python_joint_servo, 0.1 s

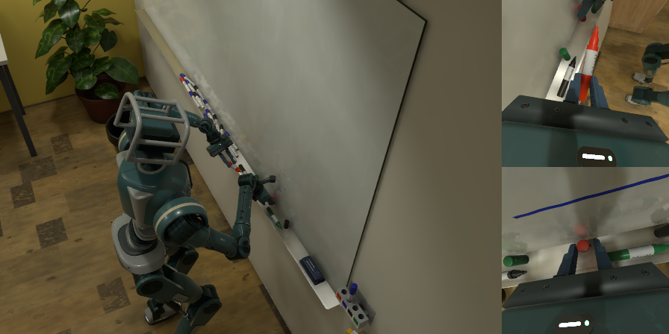R joints 37 4 -57 87 5 -86 57, 524 14 794, 56 0 -83, 0 -100 0, 31. L joints 58 75 -79 113 -81 38 -61, 433 231 860, 30 -59 -75, -95 -17 -26, 18. Torso joints 375. Base. Camera -232 -1250 2519, 32 62 -72, 90 -44 2
right.servo_j([0.650, 0.070, -0.995, 1.523, 0.085, -1.494, 0.989])
right.gripper.move(0.031)
left.servo_j([1.009, 1.310, -1.385, 1.980, -1.411, 0.660, -1.058])
left.gripper.move(0.018)
torso.move(0.375)
base.move(0.000, 0.000, 0.000)

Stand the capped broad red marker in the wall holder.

right.servo_j([0.648, 0.068, -0.996, 1.508, 0.083, -1.478, 0.988])
left.servo_j([1.009, 1.310, -1.385, 1.980, -1.410, 0.660, -1.058])
left.gripper.move(0.000)
